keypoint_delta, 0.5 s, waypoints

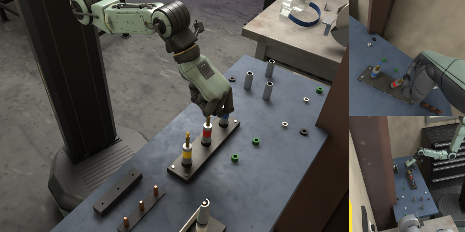R 90 618 645, -3 100 2, 75 4 -66, 9, tips 22 36 129, 24 74 130, 8 54 76, -14 51 68. Base. Camera 767, 0 70 71, 100 0 0

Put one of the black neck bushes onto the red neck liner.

R501518493508500507495500518t500506498i501495498m500499501r500499500 B500500500
